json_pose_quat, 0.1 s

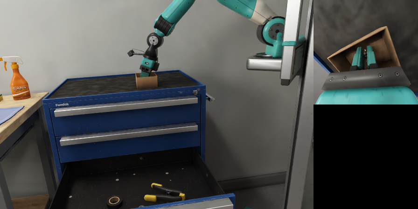R 732 136 424, 31 14 -94, 43 -90 1, 12. Camera 25 980 639, 58 -76 -30, -81 -59 -5
{"arm": {"position": [0.732, 0.136, 0.424], "rotation": [0.036, -0.960, -0.220, -0.171], "gripper": 0.012}}

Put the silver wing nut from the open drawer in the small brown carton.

{"arm": {"position": [0.732, 0.137, 0.419], "gripper": 0.007}}
